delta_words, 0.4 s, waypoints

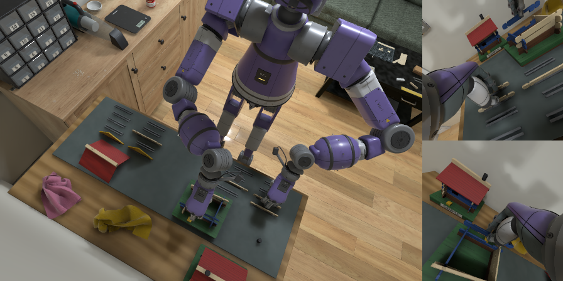R 52 844 171, -1 100 -6, -46 -6 -88, 0, tips 15 39 124, 25 52 126, 7 54 125, -10 43 55. L 313 911 244, -7 100 -3, 44 5 90, 13, tips 15 -33 124, 23 -60 125, 6 -60 125, -10 -41 66. Base. Camera 970, 9 88 46, 99 -11 0

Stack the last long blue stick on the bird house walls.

R down 15 near 3 tipaway 0 open 1t501512496i498493497m500495498r500499501 L right 5 down 15 tipnear 2 tipright 2 close 1t500500500i500501500r500500500 B500500500
